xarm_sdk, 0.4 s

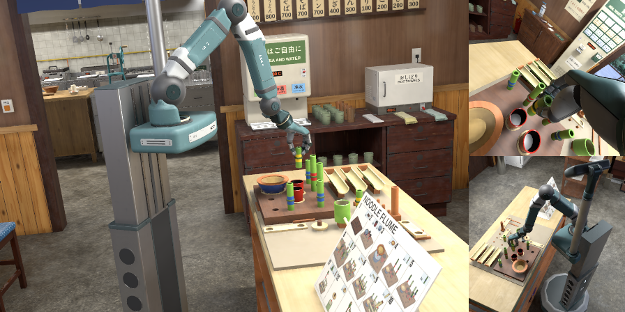R 377 378 218, -8 11 -99, 80 61 1, 16, tips 15 31 124, 24 62 125, 7 61 125. Base. Camera 880 -1406 736, -38 88 -27, 92 37 -8
arm.set_servo_cartesian([376.5, 377.6, 218.1, 179.7, -7.8, 127.3])
arm.set_gripper_position(140)
arm.move_thumb(15.5, 31.0, 124.1)
arm.move_index(24.0, 62.4, 125.2)
arm.move_middle(6.8, 61.4, 125.4)
base.move(0.0, 0.0, 0.0)

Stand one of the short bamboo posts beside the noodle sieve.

arm.set_servo_cartesian([299.8, 334.2, 216.9, 179.9, -7.7, 130.5])
arm.set_gripper_position(11)
arm.move_thumb(16.4, 42.0, 121.2)
arm.move_index(23.0, 57.6, 123.9)
arm.move_middle(6.6, 55.8, 123.3)
